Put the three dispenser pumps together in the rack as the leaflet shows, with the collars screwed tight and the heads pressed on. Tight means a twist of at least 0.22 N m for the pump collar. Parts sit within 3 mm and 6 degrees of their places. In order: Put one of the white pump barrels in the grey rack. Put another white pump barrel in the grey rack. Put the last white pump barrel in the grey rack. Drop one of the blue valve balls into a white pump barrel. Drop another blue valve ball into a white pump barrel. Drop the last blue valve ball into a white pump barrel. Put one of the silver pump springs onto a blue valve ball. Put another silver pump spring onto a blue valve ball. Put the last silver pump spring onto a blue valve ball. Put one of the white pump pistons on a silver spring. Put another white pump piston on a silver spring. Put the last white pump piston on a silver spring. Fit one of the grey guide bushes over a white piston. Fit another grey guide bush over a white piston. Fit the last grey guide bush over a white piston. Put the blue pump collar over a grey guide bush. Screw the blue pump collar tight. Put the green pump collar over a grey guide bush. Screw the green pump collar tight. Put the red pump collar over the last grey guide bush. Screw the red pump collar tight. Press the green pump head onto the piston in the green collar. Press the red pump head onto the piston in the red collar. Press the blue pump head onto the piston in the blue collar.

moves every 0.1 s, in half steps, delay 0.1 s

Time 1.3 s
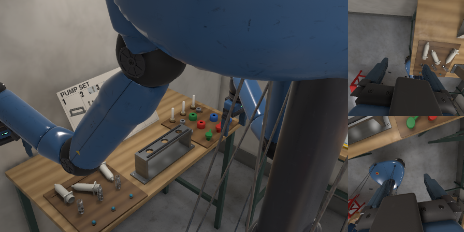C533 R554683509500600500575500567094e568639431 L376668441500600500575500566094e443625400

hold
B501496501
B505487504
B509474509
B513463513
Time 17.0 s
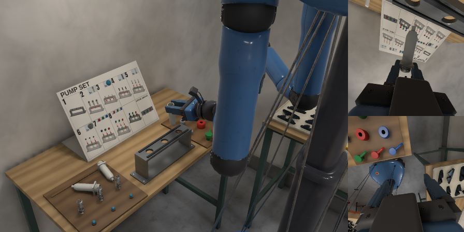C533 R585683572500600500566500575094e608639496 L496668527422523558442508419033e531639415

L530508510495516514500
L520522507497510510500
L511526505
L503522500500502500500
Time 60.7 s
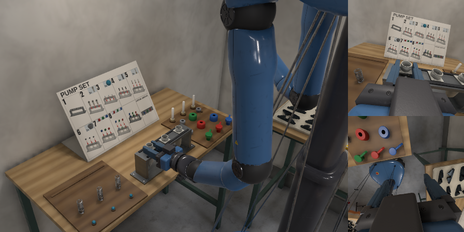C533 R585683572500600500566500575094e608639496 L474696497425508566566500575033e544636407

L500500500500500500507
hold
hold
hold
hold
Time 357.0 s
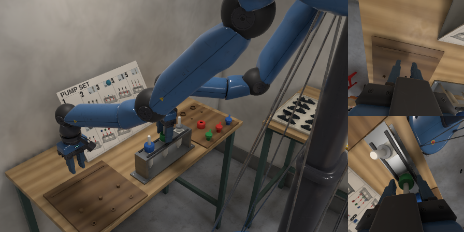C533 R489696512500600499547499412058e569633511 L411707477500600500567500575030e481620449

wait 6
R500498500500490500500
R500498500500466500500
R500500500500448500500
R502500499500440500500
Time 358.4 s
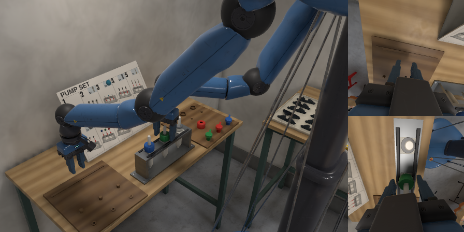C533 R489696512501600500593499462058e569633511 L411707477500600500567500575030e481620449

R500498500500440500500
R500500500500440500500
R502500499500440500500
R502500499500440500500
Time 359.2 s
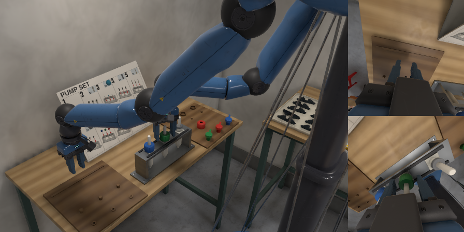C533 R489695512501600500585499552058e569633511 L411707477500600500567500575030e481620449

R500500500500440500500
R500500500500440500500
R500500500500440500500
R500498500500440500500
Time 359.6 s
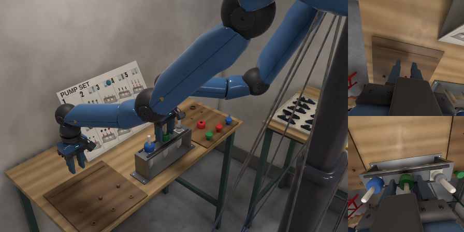C533 R489696512501600501553499585058e569633511 L411707477500600500567500575030e481620449

R500498500500440500500
R502500499500440500500
R502500499500440500500
R500500500500440500500
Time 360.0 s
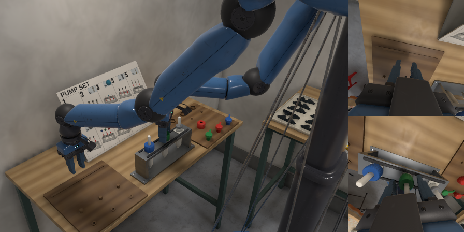C533 R489695512501600501510499600058e569633511 L411707477500600500567500575030e481620449

R500500500500440500500
R500498500500440500500
R501498502500440500500
R501500502500448500500
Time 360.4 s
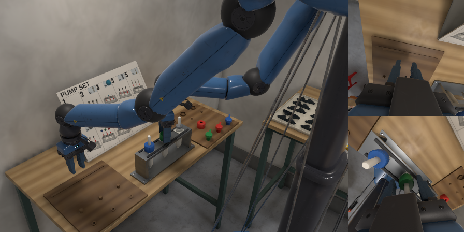C533 R489695512500600501464499593058e569633511 L411707477500600500567500575030e481620449

R500500500500472500500
hold
hold
hold
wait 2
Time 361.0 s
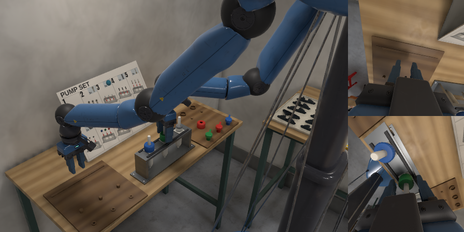C533 R489695512500600501453499588058e569633511 L411707477500600500567500575030e481620449

hold
R502500499500500500496
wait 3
R500500500500500500506
R500500500500500500506
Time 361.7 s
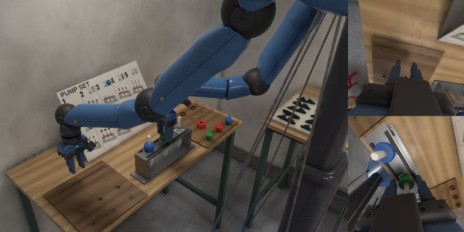C533 R489696512500600501453499588053e569633511 L411707477500600500567500575030e481620449

R500498500500500500506
R500498500500500500506
R500500500500500500506
R500500500500500500506
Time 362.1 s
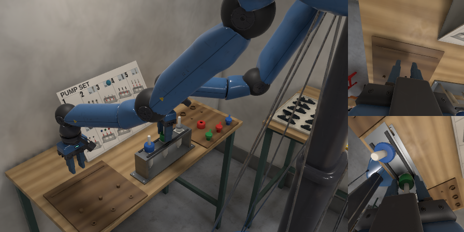C533 R489696512500600501453499588045e569633511 L411707477500600500567500575030e481620449

R500498500500500500506
R500498500500500500506
R500500500500500500506
R500500500500500500506
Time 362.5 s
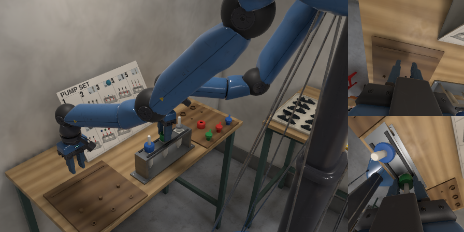C533 R489695512500600501453499588038e569633511 L411707477500600500567500575030e481620449

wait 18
R500500500500512500500
R500500500500544500500
R500500500500568500500
R500500500500576500500
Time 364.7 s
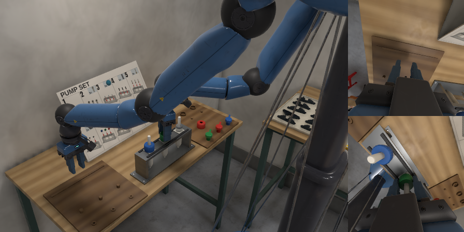C533 R489695512501600501473499596038e569633511 L411707477500600500567500575030e481620449

R500500500500578500500
R500500500500578500500
R501500502501578502500
R501500502501578502500
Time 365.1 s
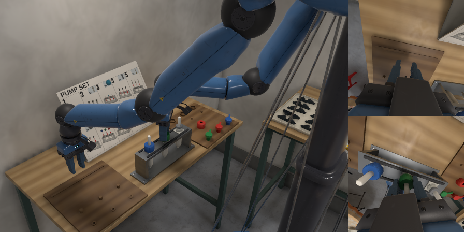C533 R489695512501600501532499595038e569633511 L411707477500600500567500575030e481620449

R500500500500578500500
R500500500500578500500
R500500500500578500500
R502500499500578500500
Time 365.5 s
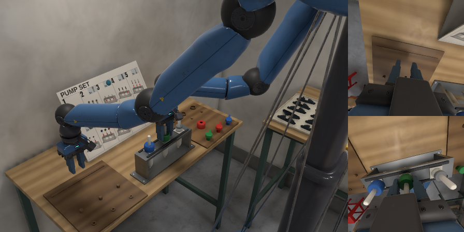C533 R489696512501600500580499561038e569633511 L411707477500600500567500575030e481620449

R502500499500580500500
R502500499500580500500
R502500499500578500500
R502500499500578500500
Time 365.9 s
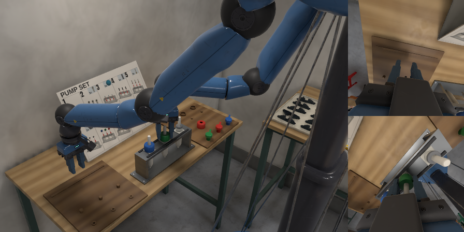C533 R489696512501600500600499505038e569633511 L411707477500600500567500575030e481620449

R502500499500578500500
R500500500500578500500
R500500500500578500500
R500500500500578500500
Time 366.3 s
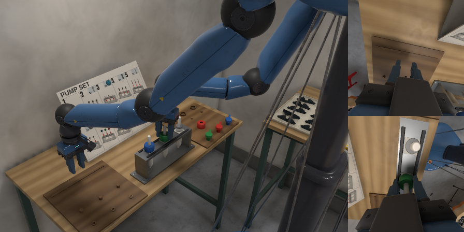C533 R489696512501600499585499448038e569633511 L411707477500600500567500575030e481620449

R500500500500578500500
R500500500500566500500
R500500500500536500500
hold
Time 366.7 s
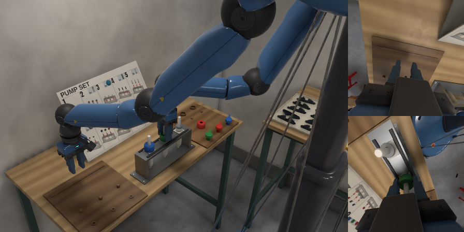C533 R489696512500600499548499412038e569633511 L411707477500600500567500575030e481620449

hold
R500500500500500500520
hold
hold
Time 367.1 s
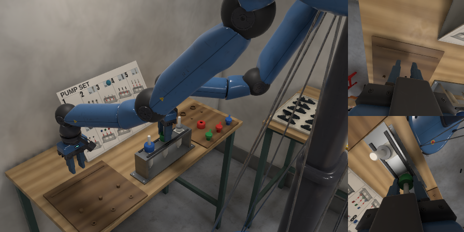C533 R489696512500600499547499412048e569633511 L411707477500600500567500575030e481620449

hold
hold
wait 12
R500498500500490500500
R500498500500466500500
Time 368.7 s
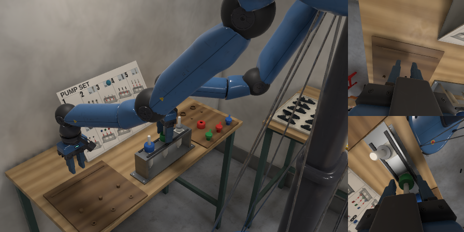C533 R489696512500600499548499412058e569633511 L411707477500600500567500575030e481620449

R500500500500448500500
R502500499500440500500
R502500499500438500500
R502500499500440500500
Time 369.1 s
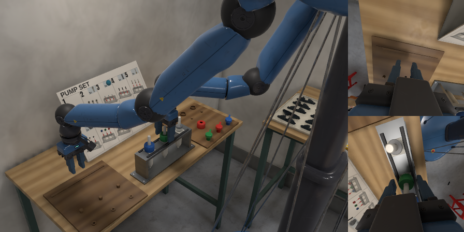C533 R489696512501600499578499437058e569633511 L411707477500600500567500575030e481620449

R500500500500440500500
R500498500500440500500
R500498500500440500500
R500500500500440500500
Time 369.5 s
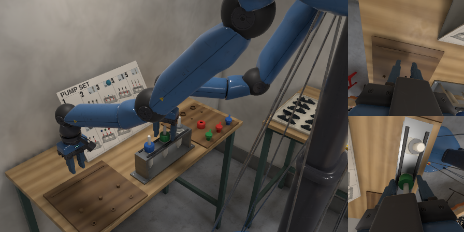C533 R489696512501600500598499479058e569633511 L411707477500600500567500575030e481620449

R500500500500440500500
R500498500500440500500
R500498500500440500500
R500500500499440498500
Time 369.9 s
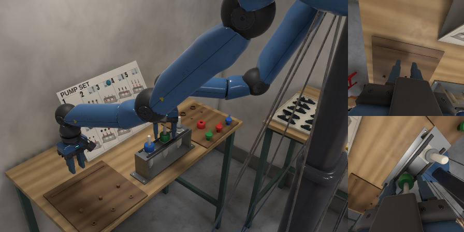C533 R489696512501600500597499525058e569633511 L411707477500600500567500575030e481620449

R500500500499440498500
R500500500500440500500
R500500500500438500500
R502500499500438500500
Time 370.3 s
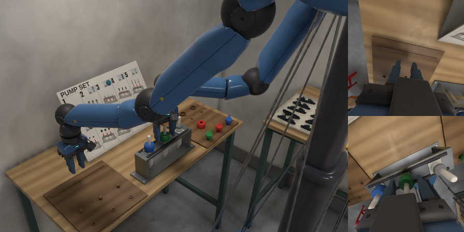C533 R489696512501600500576499565058e568632511 L411707477500600500567500575030e481620449

R500498500500440500500
R500498500500440500500
R500500500500440500500
R501500502500440500500
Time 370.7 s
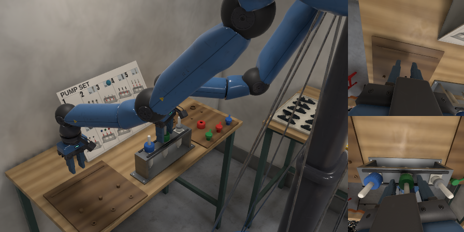C533 R489696512501600501538499593058e569632511 L411707477500600500567500575030e481620449

R501500502500440500500
R500498500500440500500
R500500500500440500500
R500500500500440500500
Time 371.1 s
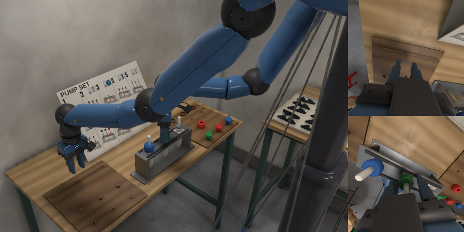C533 R489696512501600501493499600058e569633511 L411707477500600500567500575030e481620449

R502500499500440500500
R502498499500448500500
R501500502500472500500
R501500502
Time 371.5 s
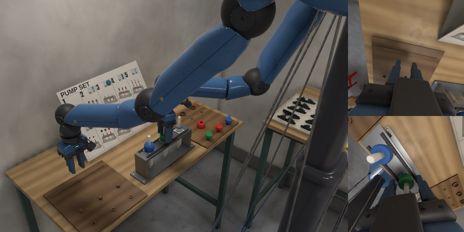C533 R489696512500600501454499589058e569633511 L411707477500600500567500575030e481620449

hold
hold
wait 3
R499500498500500500496
hold
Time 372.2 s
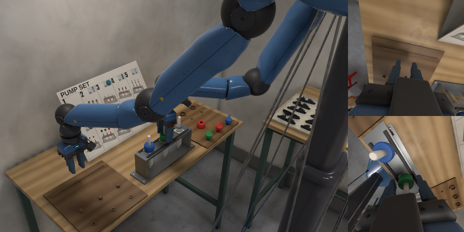C533 R489696512500600501453499588058e569633511 L411707477500600500567500575030e481620449

R500498500
R500498500500500500496
hold
R500500500500500500496
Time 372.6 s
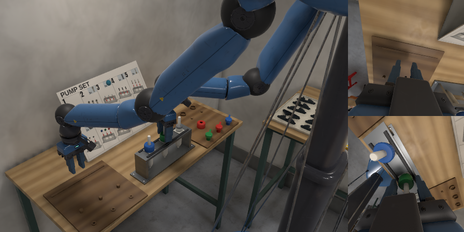C533 R489696512500600501453499588051e569633511 L411707477500600500567500575030e481620449

hold
R500500500500500500496
hold
R502498499500500500496
